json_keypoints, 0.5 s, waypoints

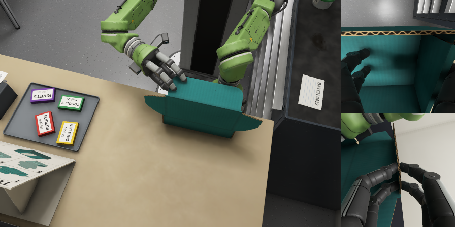R 551 -13 210, 48 88 -1, 18 -8 98, 0, tips 19 -5 145, 18 7 146, -18 9 144, -18 -4 145. L 488 123 21, 8 5 -100, 0 100 5, 97, tips 18 57 147, 18 -56 146, -18 -61 147, -18 58 146. Base. Camera 965 71 841, -45 -11 -88, -27 96 2
{"right": {"points": [493.0, -118.7, 211.4, 548.8, -12.5, 200.1, 552.3, -14.2, 219.7], "thumb": [18.5, -5.1, 145.1], "index": [18.4, 7.1, 146.2], "middle": [-18.4, 8.7, 143.6], "ring": [-18.4, -3.8, 144.6]}, "left": {"points": [478.7, 117.4, 140.2, 488.0, 181.7, 23.5, 488.6, 64.6, 17.9], "thumb": [18.4, 57.0, 146.8], "index": [18.4, -56.2, 145.6], "middle": [-18.4, -61.1, 146.8], "ring": [-18.4, 57.9, 146.2]}, "base": [0.0, 0.0, 0.000]}

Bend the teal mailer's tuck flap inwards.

{"right": {"points": [495.0, -119.5, 184.7, 553.1, -14.0, 185.6, 549.3, -14.0, 205.3], "thumb": [18.3, 18.8, 130.3], "index": [18.4, -31.8, 117.5], "middle": [-18.4, -19.2, 126.6], "ring": [-18.4, 28.9, 120.7]}, "left": {"points": [477.5, 115.0, 133.4, 486.7, 181.1, 18.2, 487.3, 66.0, 10.0], "thumb": [18.4, 56.4, 147.4], "index": [18.4, -54.3, 146.8], "middle": [-18.4, -61.3, 146.7], "ring": [-18.4, 56.8, 146.4]}}
